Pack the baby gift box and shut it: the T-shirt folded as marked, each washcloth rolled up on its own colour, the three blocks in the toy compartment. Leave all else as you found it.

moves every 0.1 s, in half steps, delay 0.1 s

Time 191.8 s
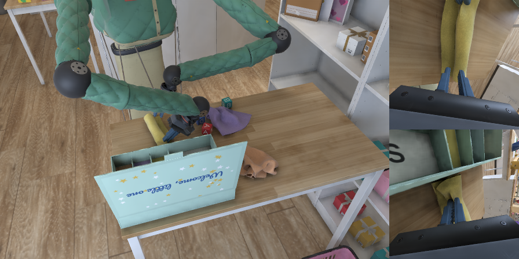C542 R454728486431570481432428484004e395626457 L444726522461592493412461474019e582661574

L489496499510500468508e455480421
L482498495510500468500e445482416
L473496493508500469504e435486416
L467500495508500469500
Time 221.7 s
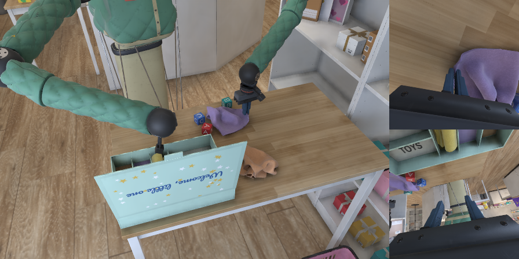C542 R453678456481564574403499477050e348611454 L547731528498600504407500462004e613624623

L494448493
L491442490
L490438488
L491432484e502478479
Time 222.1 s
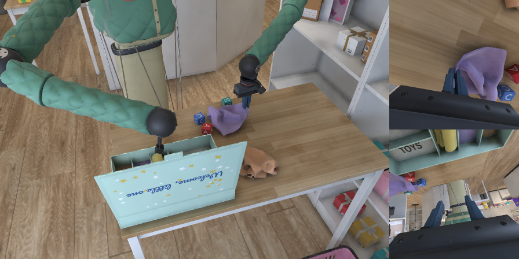C542 R453678456481564574403499477050e348611454 L546720526498600504407500462004e613621624

L491430482e502476477
L489426482e502476479
L489424482
L489422482
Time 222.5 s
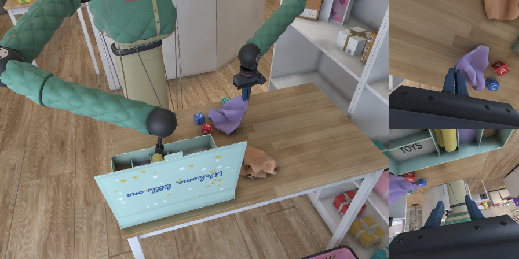C542 R453678456481564574403499477050e348611454 L545706522498600504407500462004e614615622

L486420485
L485422490
L483418492e500472477
L480412495
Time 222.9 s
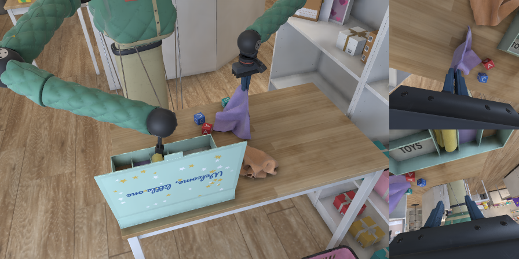C542 R453678456481564574403499477050e348611454 L542689519498600504407500462004e614610620

L476404496
L476398496
L479400500e497462474
L482402501
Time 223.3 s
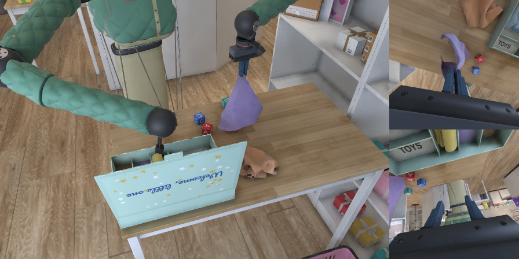C542 R453678456481564574403499477050e348611454 L538670518498600504407500462004e615603617

L479410498
L474418495
L472440497
L468456498
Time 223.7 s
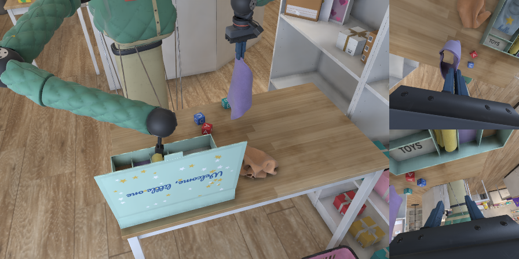C542 R453678456481564574403499477050e348611454 L534651517498600504407500462004e614595614

L464474498500502500500
L458484497500504500500
L451490497
L443492497500504500500e487492446
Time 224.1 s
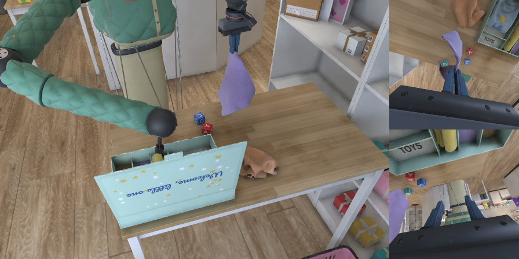C542 R453678456481564574403499477050e348611454 L527644516498600504407500463004e613593607

L435492499e483494438
L432490500500504500500e480496435
Re516500498 L423490501500504500500
L418490502500504500500
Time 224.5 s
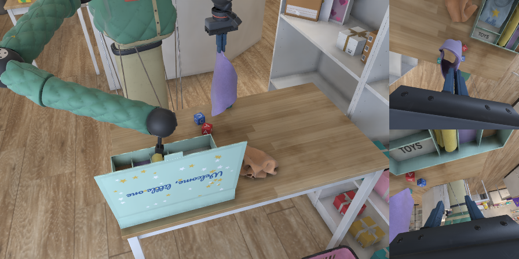C542 R453678456481564574403499476050e348612454 L514643516499600504406500466004e610591596

L409488503500504500500
L404492504501504502500
L399492501501504502500
L394492501500504500500
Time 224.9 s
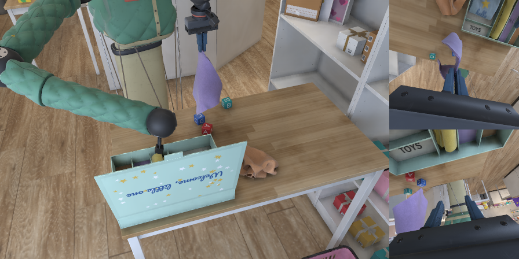C542 R453678456481564574403499477050e348611453 L496642516499600504405500468004e603589579

L392494501500506500500
L394496501
L432498502
R501496502
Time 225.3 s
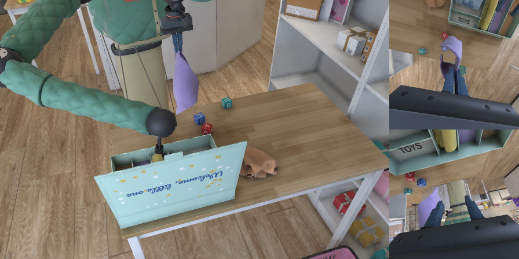C542 R452678456481564574403499476050e348611453 L473641515499600504404500471004e590588557

R503496503500500500500
hold
hold
L498498501500502500500
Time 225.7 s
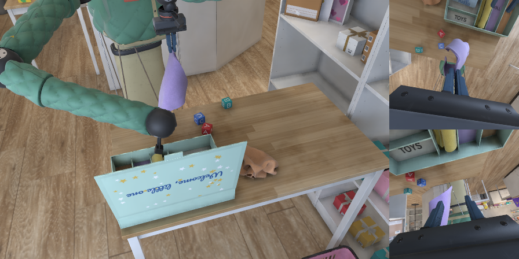C542 R452678456481564575403499476050e348611453 L470641516499600504404500471004e588588555

hold
hold
hold
hold
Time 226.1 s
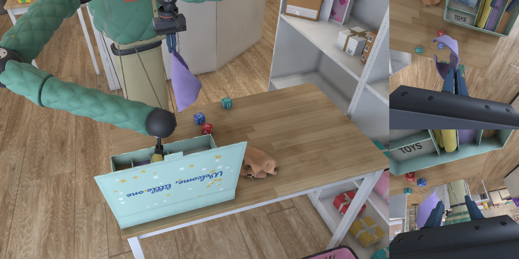C542 R452678455482564575403499477050e348611453 L470641515499600505404500472004e588588554

hold
hold
hold
hold
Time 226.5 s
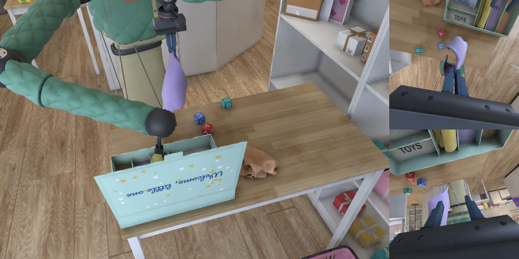C542 R452678456482564575403499477050e348611453 L470641515499600504404500472004e588588554

hold
hold
hold
hold
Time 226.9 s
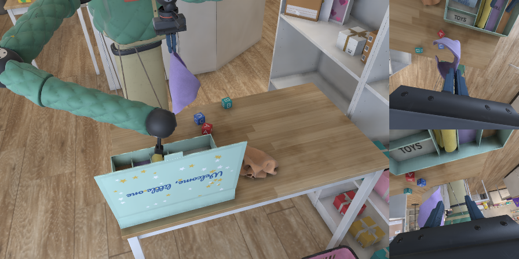C542 R452678455482564575403499476050e348611453 L470641515499600505404500472004e588588554

hold
hold
hold
hold
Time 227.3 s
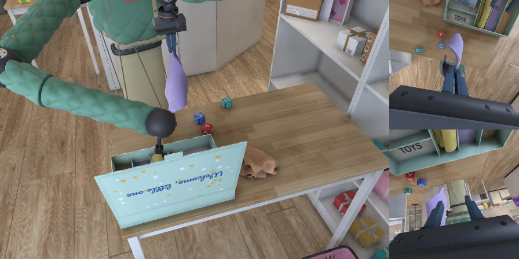C542 R452678455481564575403499476050e348611453 L470641515499600505404500472004e588588554

hold
hold
hold
hold
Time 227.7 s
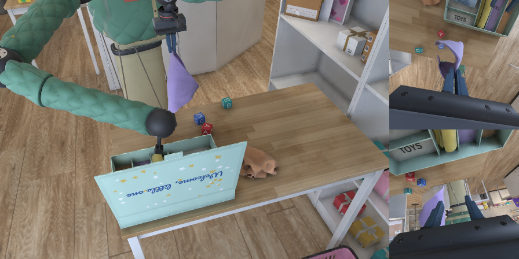C542 R452678455482564575403499476050e348611453 L470641515499600505404500472004e588588554

hold
hold
hold
hold
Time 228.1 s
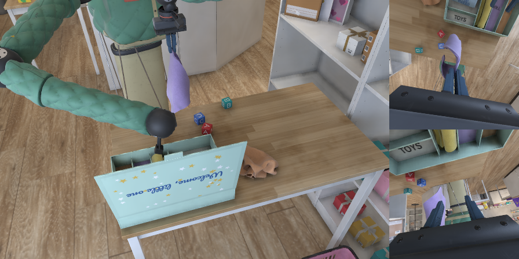C542 R452678455481564575403499476050e348611453 L470641515499600505404500472004e588588554

hold
hold
hold
hold
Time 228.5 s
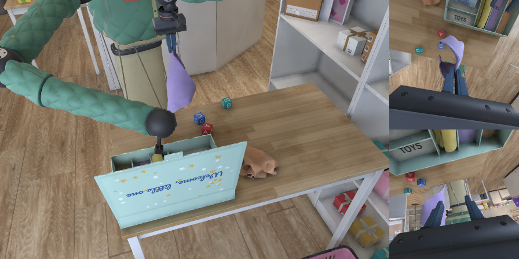C542 R452678455482564575403499476050e348611453 L470641515499600505404500472004e588588554

hold
hold
hold
hold
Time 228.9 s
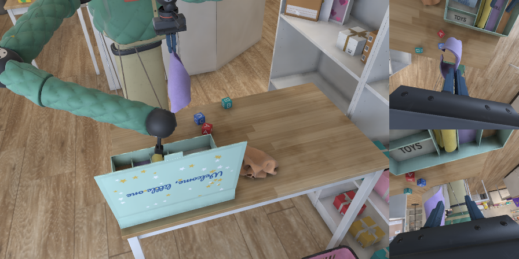C542 R452678455481564575403499476050e348611453 L470641515499600505404500472004e588588554

hold
hold
hold
hold
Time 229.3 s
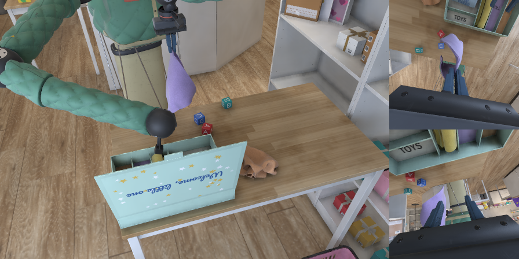C542 R452678455481564575403499476050e348611453 L470641515499600505404500472004e588588554

hold
hold
hold
hold
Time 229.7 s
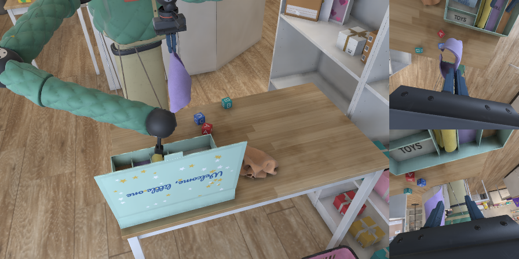C542 R452678455481564575403499476050e348611453 L470641515499600505404500472004e588588554

hold
hold
hold
hold
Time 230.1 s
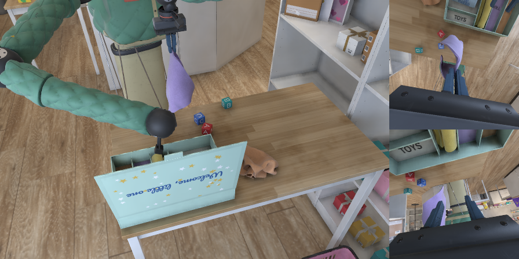C542 R452678455481564575403499476050e348611453 L470641515499600505404500472004e588588554

hold
hold
hold
hold
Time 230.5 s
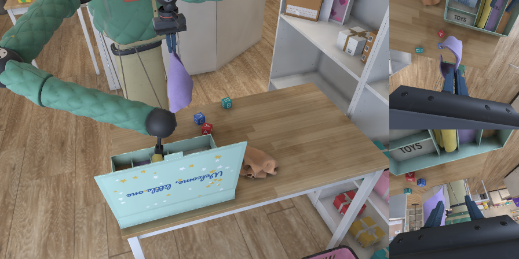C542 R452678455481564575403499476050e348611453 L470641515499600505404500472004e588588554

hold
hold
hold
hold
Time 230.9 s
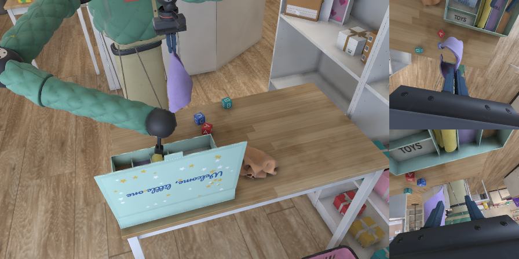C542 R452678455481564575403499476050e348611453 L470641515499600505404500472004e588588554

hold
hold
hold
hold
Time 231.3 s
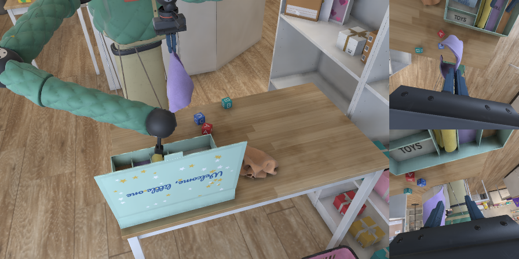C542 R452678455481564575403499476050e348611453 L470641515499600505404500472004e588588554

hold
hold
hold
hold
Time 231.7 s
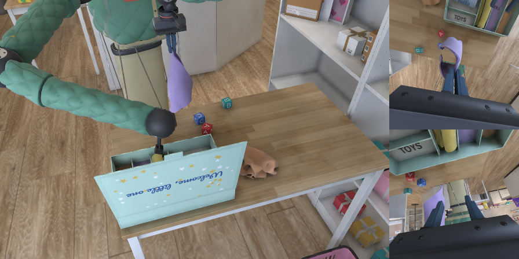C542 R452678455481564575403499476050e348611453 L470641515499600505404500472004e588588554

L501498504500506500500
L501498504500512500500
L501498504500522500500e501502502
L501496504500534500500
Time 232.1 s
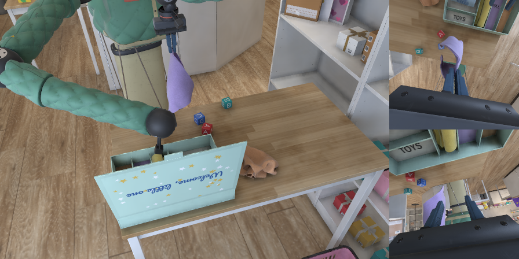C542 R452678455481564575403499476050e348611453 L470641515499600505402500478004e588588554

L501496504498546501500
L501498504500556500500
L501498502500566500500
L501498502500574500500
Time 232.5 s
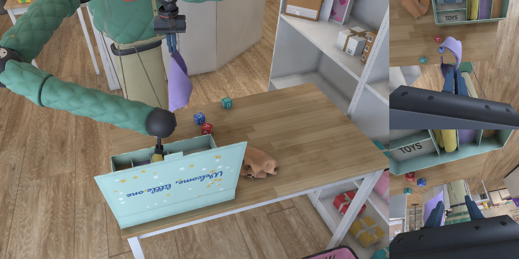C542 R452678456481564575403499477050e348611453 L471641515500600505400500508004e588589555

L501498504500578500500
L501498504500584500500e501508502
L501498504498588501500
L501498502498588501500
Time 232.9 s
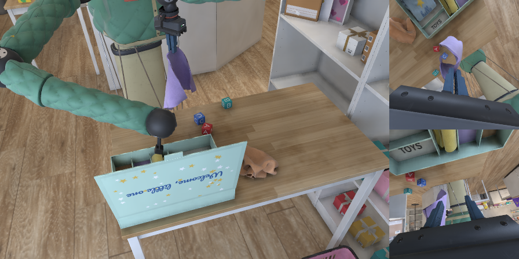C542 R452678455482564575403499476050e348611453 L471641515503600504421500562004e588590554

L501496502500588500500
L499498504499586498500
L499498504500582500500e500512500
L499498502500578500500
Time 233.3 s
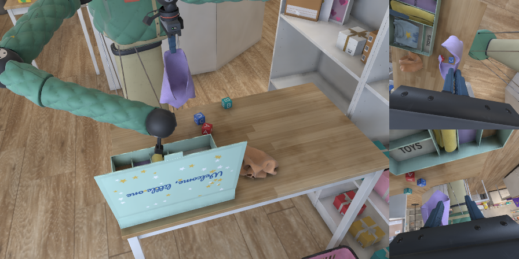C542 R452678455482564575403499477050e348611453 L471641514504600501474500597004e588593554

L501496502500568500500
L501498504500562500500
L501496504498552501500
L499498504498540501500
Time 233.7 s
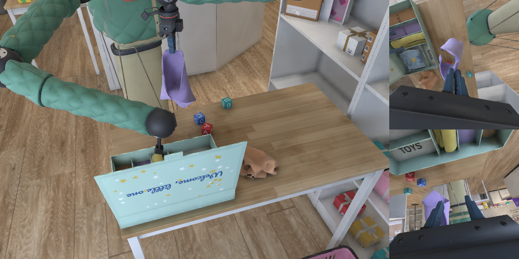C542 R452678455481564575403499476050e348611453 L471641514504600499526500597004e588594554

L499498504500528500500
L501498502500518500500
hold
hold
